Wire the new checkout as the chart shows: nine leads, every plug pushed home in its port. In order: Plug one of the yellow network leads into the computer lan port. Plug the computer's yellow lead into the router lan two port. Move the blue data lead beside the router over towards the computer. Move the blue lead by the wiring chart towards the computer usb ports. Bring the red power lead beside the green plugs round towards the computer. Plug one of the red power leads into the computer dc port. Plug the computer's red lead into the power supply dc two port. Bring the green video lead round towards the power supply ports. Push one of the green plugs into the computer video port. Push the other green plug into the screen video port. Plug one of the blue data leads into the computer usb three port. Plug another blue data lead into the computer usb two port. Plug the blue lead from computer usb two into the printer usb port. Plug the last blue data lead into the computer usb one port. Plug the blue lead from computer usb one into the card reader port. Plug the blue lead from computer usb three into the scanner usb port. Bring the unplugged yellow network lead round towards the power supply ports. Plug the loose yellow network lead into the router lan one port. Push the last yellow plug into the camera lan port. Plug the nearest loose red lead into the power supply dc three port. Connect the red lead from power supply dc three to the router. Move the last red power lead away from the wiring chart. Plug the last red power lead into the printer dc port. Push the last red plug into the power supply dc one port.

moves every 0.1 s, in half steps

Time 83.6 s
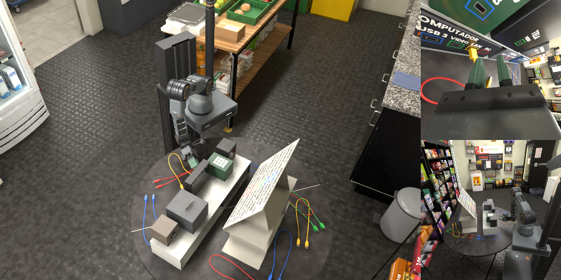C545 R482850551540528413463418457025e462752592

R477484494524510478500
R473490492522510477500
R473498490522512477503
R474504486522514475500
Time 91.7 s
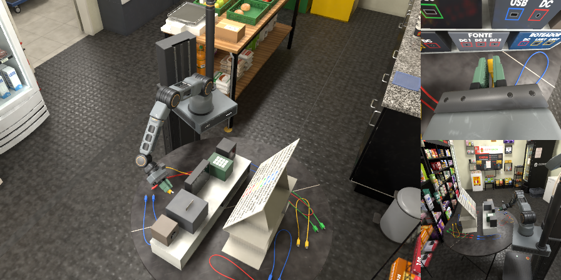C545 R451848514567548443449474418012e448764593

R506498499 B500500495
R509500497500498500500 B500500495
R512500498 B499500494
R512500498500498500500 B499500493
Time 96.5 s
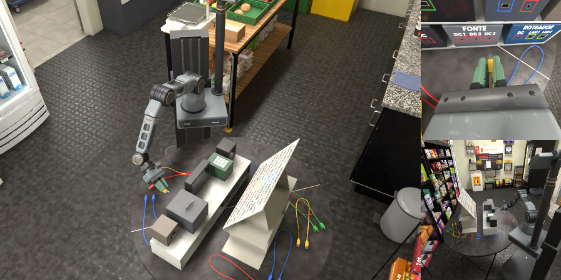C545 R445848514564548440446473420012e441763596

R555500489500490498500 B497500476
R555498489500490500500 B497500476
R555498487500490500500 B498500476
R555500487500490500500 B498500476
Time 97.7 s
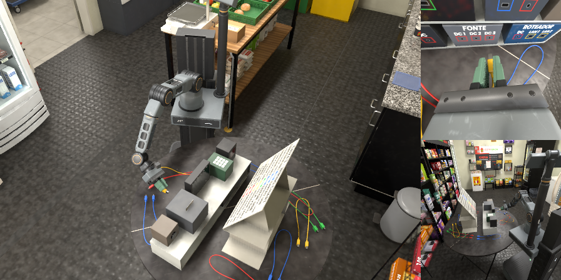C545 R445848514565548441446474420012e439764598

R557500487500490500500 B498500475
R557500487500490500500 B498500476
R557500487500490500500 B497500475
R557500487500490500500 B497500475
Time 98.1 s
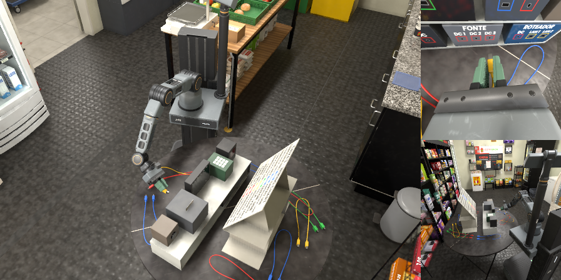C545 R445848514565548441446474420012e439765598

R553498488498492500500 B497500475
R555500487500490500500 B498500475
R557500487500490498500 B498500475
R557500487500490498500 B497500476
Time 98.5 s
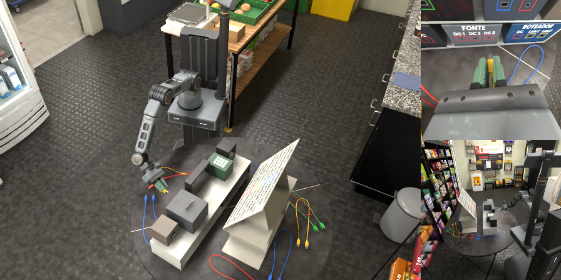C545 R444848514565548441446474420012e438765599

R557498487500490500500 B497500476
R555498487500490502500 B497500475
R553500486500490500500 B498500476
R555500489500490500500 B498500476
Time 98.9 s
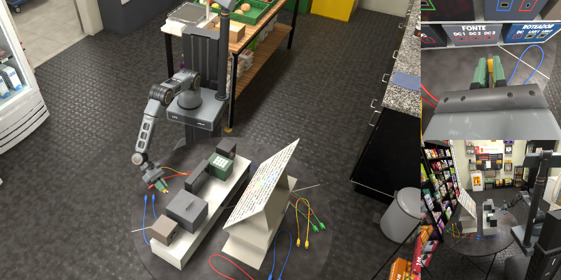C545 R444848514565548441446474420012e438766600

R555500489500490500500 B497500476
R555500489500490500500 B497500476
R553498488500490500500 B498500477
R553500486500492500500 B498500477
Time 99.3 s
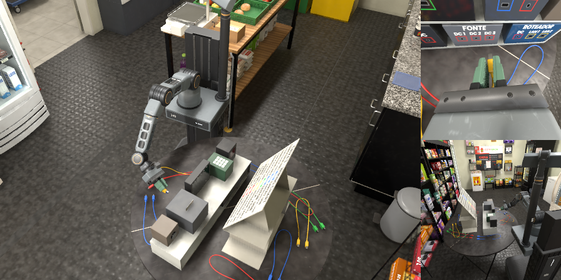C545 R445848514565548441446474420012e438767601

R555500487500492500500 B498500477
R553500488500490500500 B497500477
R551500488500490500500 B497500477
R553500488498490500500 B498500477
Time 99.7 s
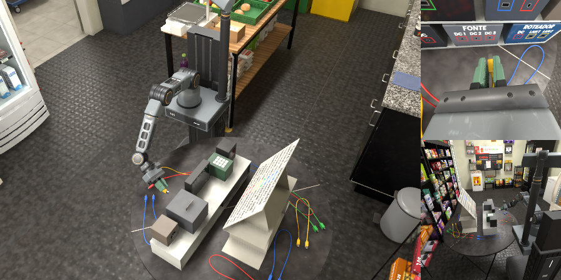C545 R445848514565548441446474420012e438768602

R551498488498492500500 B498500478
R551500488500492498500 B498500479
R550498490500490500500 B498500479
R548500490500490500500 B498500479
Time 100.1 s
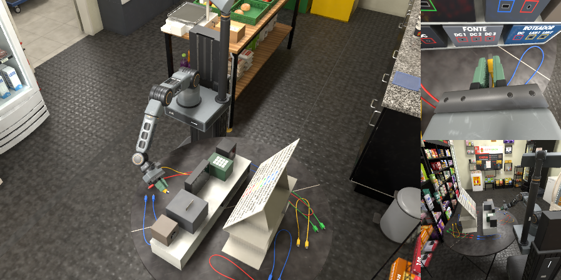C545 R445848514565548441447473420012e438769603

R548500490500492500500 B497500479
R546500489500492500500 B497500480
R548500490500492500500 B498500480
R544500489500492500500 B498500480
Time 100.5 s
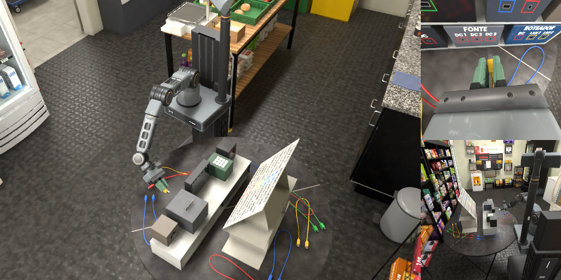C545 R446848514565548441447474420012e438770604

R544500489500492500500 B498500480
R546498491500492500500 B498500481
R544500489500492500500 B498500481
R544500489500492500500 B498500481
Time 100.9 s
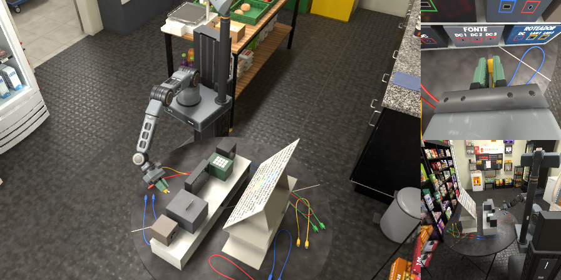C545 R446848514565548441447474420012e439771605

R542500491500494500500 B498500482
R542500491500494500500 B498500483
R542500491500492500500 B498500483
R540500492500492500500 B499500483
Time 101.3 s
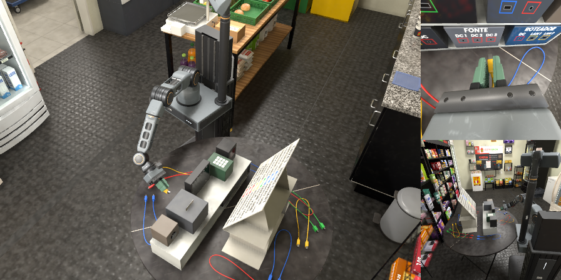C545 R446848514565548441447474419012e439772605

R538500492500494500500 B499500484
R536498492500494500500 B498500484
R538498492500492500500 B498500485
R536500492500494500500 B499500485
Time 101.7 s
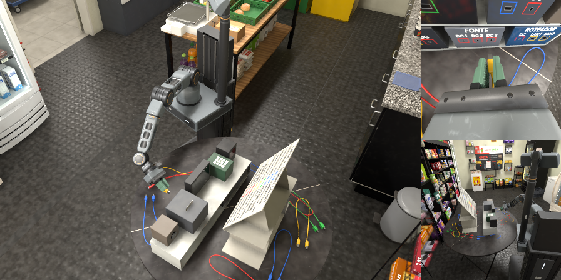C545 R447848514565548442447474419012e439773606

R534502491500494500500 B499500486
R532498493500494500500 B498500486
R534498493500494500500 B498500487
R532500493498494500500 B499500487
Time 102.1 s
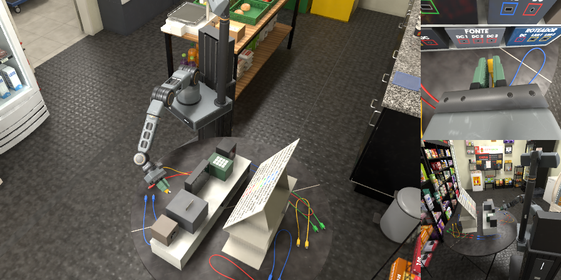C545 R447848514565548442447474419012e440774607

R529502495500494500500 B499500488
R529500495500496500500 B499500488
R529498495500496500500 B499500489
R527500494500494500500 B499500489
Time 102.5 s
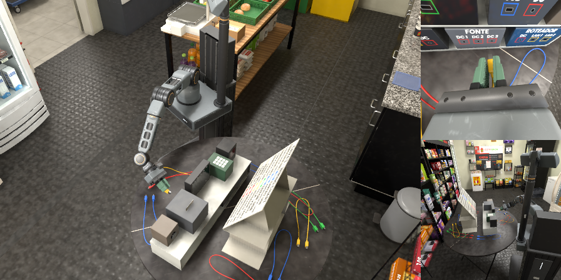C545 R448848514566548442448474419012e440774607

R525500494 B499500490
R523498494500496498500 B499500490
R523498496500496500500 B499500491
R523500496500496500500 B499500492
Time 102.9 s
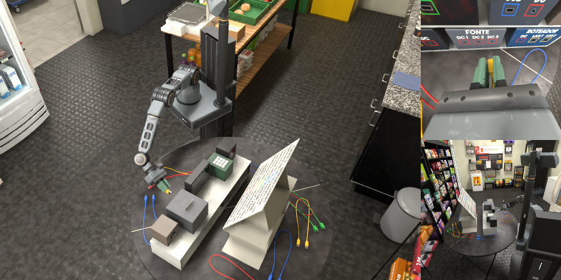C545 R448848514566548442448474419012e440775607

R523500496500496500500 B499500492
R519500497500496500500 B499500492
R515498496 B499500493
R517500497500498500500 B499500494
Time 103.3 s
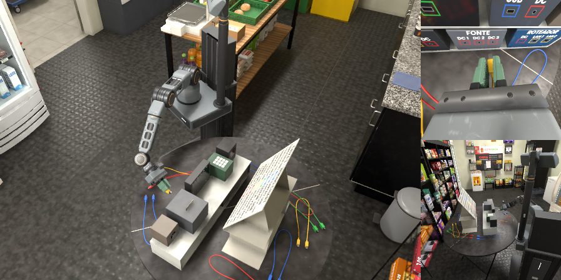C545 R449848514566548442448474419012e440776608

R519500497500496500500 B499500495
R515500496 B500500495
R511500498500498500500 B500500495
R511500498500498500500 B500500496
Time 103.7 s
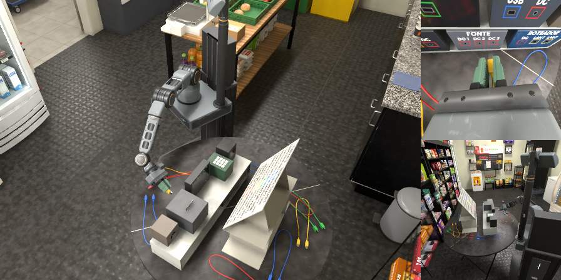C545 R449848513566548443448474419012e441776608

R512500498500498500500 B499500497
R511500498500498500500 B499500497
R506500499
R504500501 B500500498
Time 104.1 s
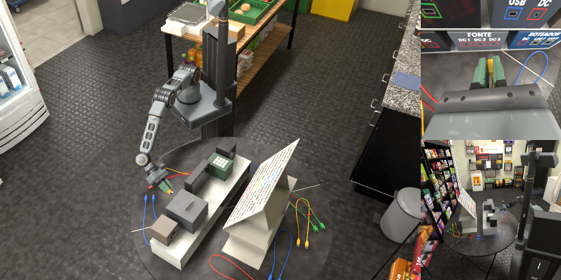C545 R450848513566548443449474418012e441777608

R506500499
R506498499500498500500
R508500501
R506500503 B501500500
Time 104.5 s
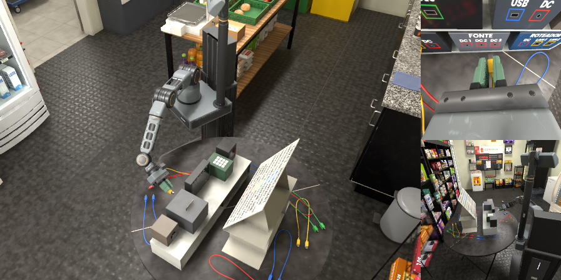C545 R451848514567548443449474418012e442776608

R503498505 B502500500
R501500504 B503500500
R505500505 B503500501
R510498504 B504500501
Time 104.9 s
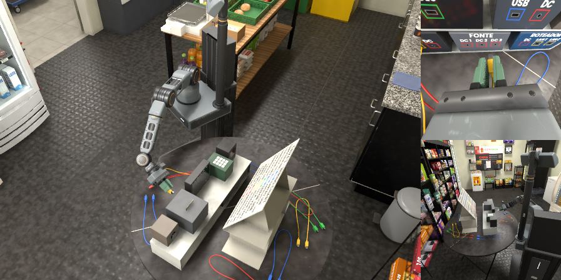C545 R451848514567548443449474418012e441775607

R509498506 B505500501
R507500507 B506500500
R509500508 B506500500
R511500508 B507500500
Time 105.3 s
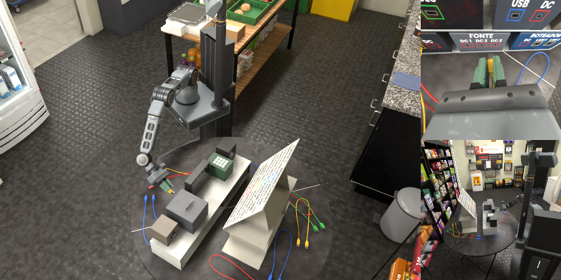C545 R451848514567548443449474418012e440773606

R513500508 B508500500
R515500510 B508500500
R514500512 B509500500
R514498512 B510500500
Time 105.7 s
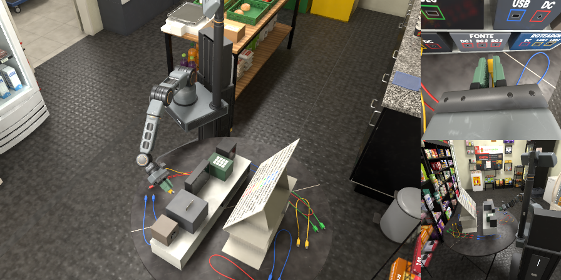C545 R452848514567548443449474418012e438770604

R515500510 B510500500
R518502513 B511500500
R520500513 B512500500
R520498513 B512500500
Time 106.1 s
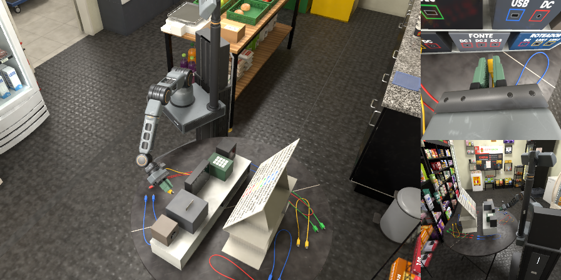C545 R451848514567548443449474418012e436767602

R522498516 B513500500
R521500518 B513500501
R521502518 B514500501
R524500516 B514500500
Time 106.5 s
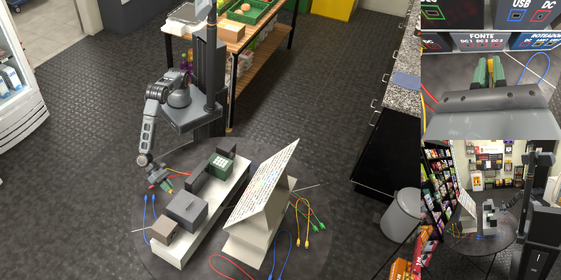C545 R452848514567548443449474418012e434763599

R524498516 B514500500
R523500518 B515500500
R523500518 B516500500
R525500518 B516500500
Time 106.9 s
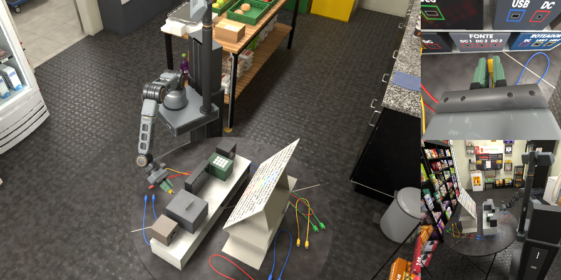C545 R452848514567548443449474418012e431760596

R527500521 B516500500
R527498521 B516500500
R525500518 B516500500
R527500519 B517500500
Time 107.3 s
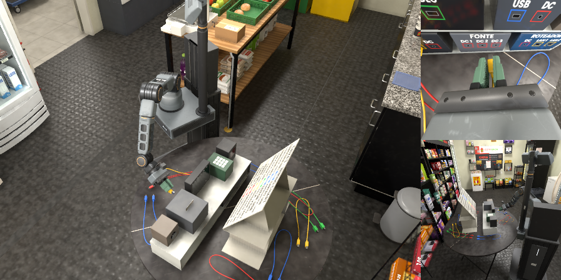C545 R452848514567548443449474418012e428757592

R527500521 B517500501
R527500521 B517500501
R527500521 B517500500
R527498521 B517500500
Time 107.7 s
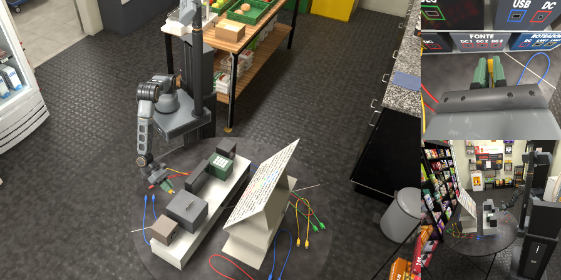C545 R452848514567548443449474418012e426754589

R527498521 B517500500
R527500521 B517500500
R527500521 B517500500
R527500521 B517500500
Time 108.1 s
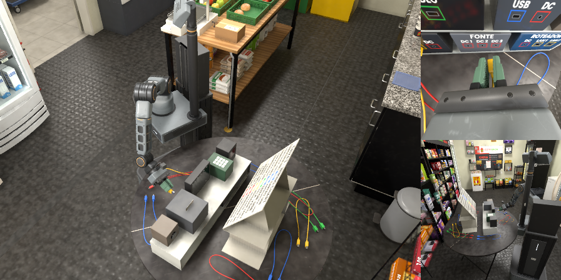C545 R452848514567548443449474418012e423751586

R529500519 B517500500
R527500519 B516500501
R525500520 B516500501
R525500520 B516500500
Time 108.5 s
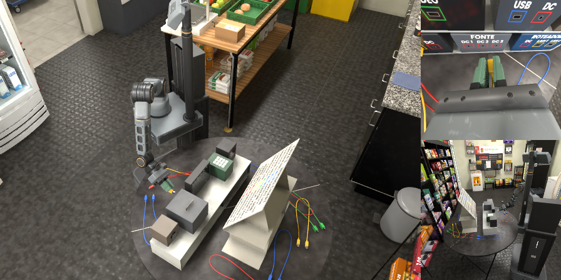C545 R452848514567548443449474418012e421749582

R525500518 B516500500
R525500518 B516500500
R525500518 B515500500
R523498518 B515500500
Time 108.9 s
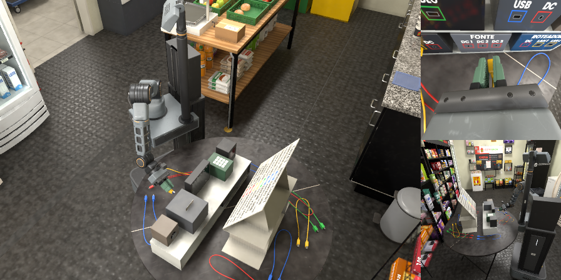C545 R452848514567548443449474418012e419748579

R523498518 B515500500
R524500516 B514500500
R522502516 B513500500
R521500518 B513500500
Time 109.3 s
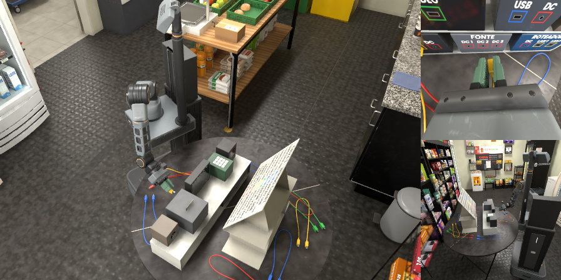C545 R453848514567548443450474418012e417747576

R520498515 B513500500
R520500515 B512500500
R518500513 B512500500
R516500513 B511500500
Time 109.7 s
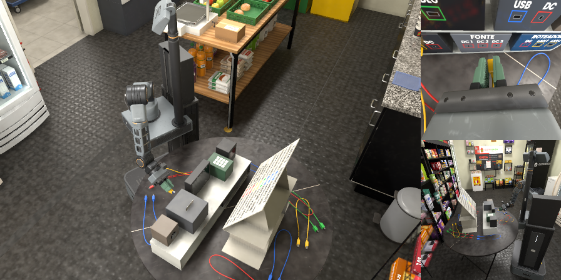C545 R452848514567548443449474418012e415746574

R516500513 B510500500
R516498513 B510500501
R515498510 B509500501
R513500510 B508500500
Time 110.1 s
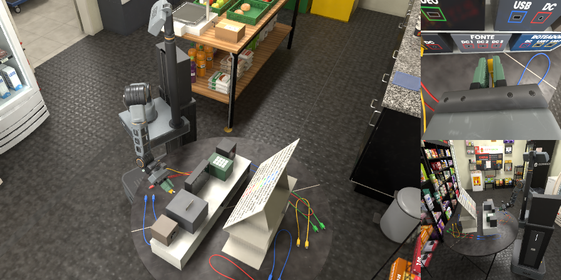C545 R452848514567548444450474418012e414745572

R513500510 B508500500
R511500508 B507500500
R509500506 B506500500
R509500508 B506500500
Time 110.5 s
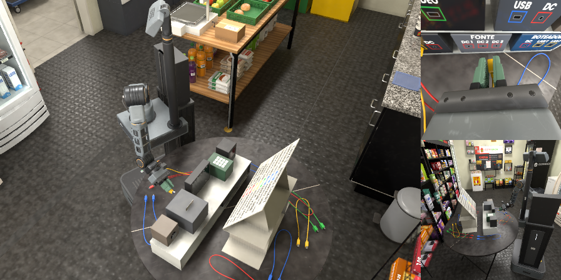C545 R453848514567548444450474418012e414744571

R507500507 B505500500
R505500505 B504500500
R507500505 B503500500
B503500500
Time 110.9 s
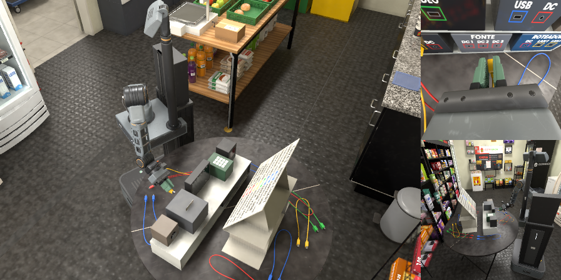C545 R453848514567548444450474418012e413744570

hold
R502500500
R498498500
R492500499
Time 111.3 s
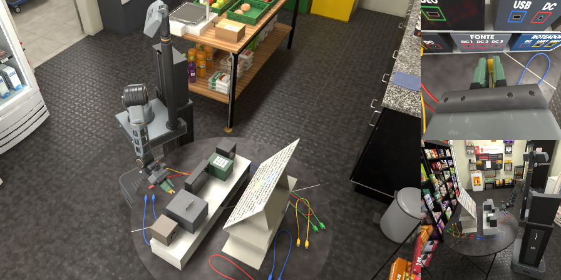C545 R452848514567548444450474418012e413744570

R490500498500502500500 B500500501
B500500502
R498498500 B500500504
R496500499 B500500505
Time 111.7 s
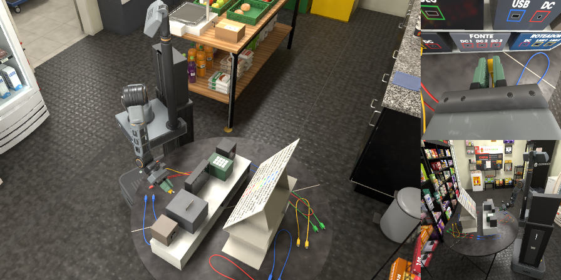C545 R452848514567548444450474418012e413744570

R496500499 B501500505
R494500497500502500500 B501500505
R492500497 B500500506
R492500499500502500500 B500500507
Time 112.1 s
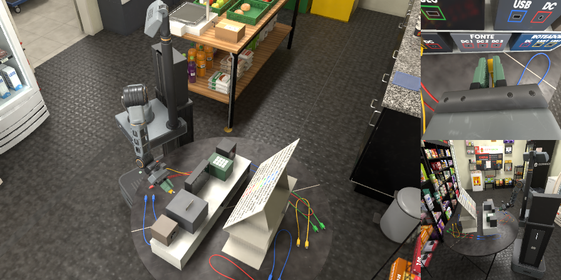C545 R452848514567548444450474417012e413744570

R492500499 B501500508
R488498496500502500500 B501500508
R486498496500504500500 B500500508
R488500498 B500500509
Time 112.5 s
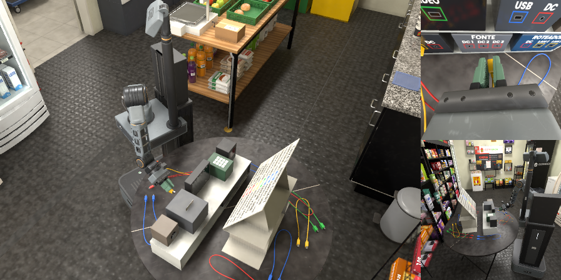C545 R453848514568548444450474417012e413744569

R486500496500504500500 B501500510
R485500495500504500500 B501500511
R485500495500504500500 B501500511
R485500495500504500500 B500500512
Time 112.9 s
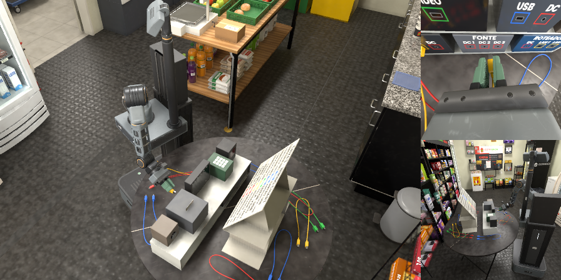C545 R454848514568548444451474417012e414744569

R481500495500504500500 B500500513
R481500495500504500500 B501500513
R481500495500504500500 B501500514
R479500495500506500500 B501500515
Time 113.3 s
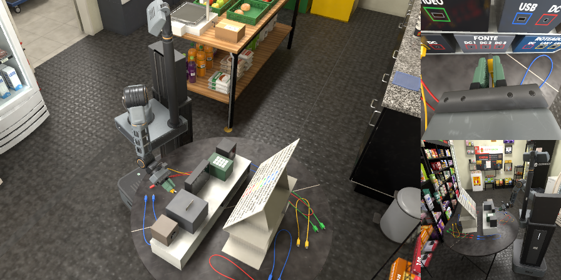C545 R454848515568548445451474417012e414744568

R479498495498506500500 B501500515
R477498492500506500500 B501500515
R475500492500506500500 B501500516
R475500492500506500500 B501500517
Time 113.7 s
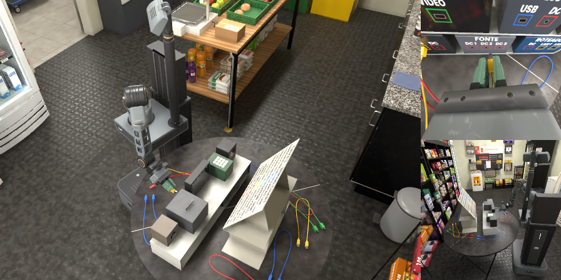C545 R455848515569548445452474417012e415743568

R475500492500506500500 B501500517
R473500492500506500500 B501500518
R473500492500508500500 B501500519
R473500492500508500500 B501500519
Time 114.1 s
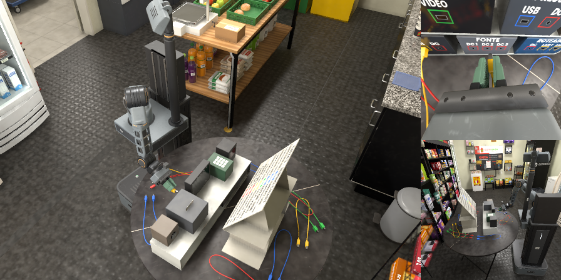C545 R456848515569548445452474416012e415743567

R471500491500508500500 B501500519
R469500491500506500500 B501500520
R467500491500506500500 B501500521
R467500489500508500500 B502500521
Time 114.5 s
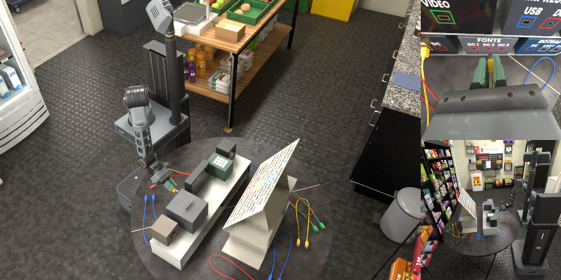C545 R456848515569548446453474416012e416743566

R467500489500508500500 B502500521
R467500489500508500500 B501500521
R467500491500510502500 B501500521
R465500490500510502500 B501500522
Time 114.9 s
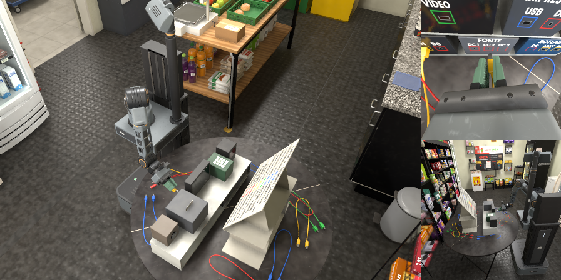C545 R457848516569548446453473416012e416743566

R465500488500508500500 B501500523
R465498488500508500500 B501500523
R465500488500508500500 B502500523
R463500488500508500500 B502500523
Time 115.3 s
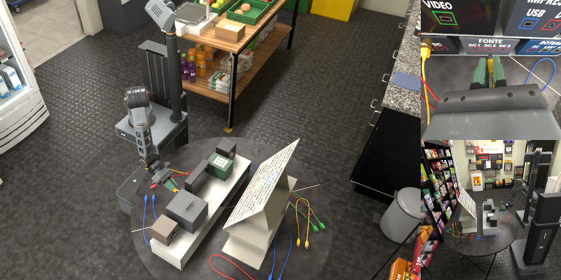C545 R457848516570548447453474416012e417742565

R461500488500510500500 B501500524
R463498488500510500500 B501500524
R463500488500510500500 B502500524
R461500488500510500500 B502500524
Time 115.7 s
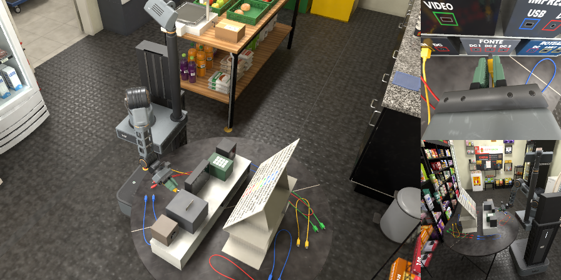C545 R457848516570548446453474416012e418742564

R459500487500510500500 B501500524
R461500488500508500500 B501500525
R461500488500508500500 B502500525
R459500487500510500500 B502500525
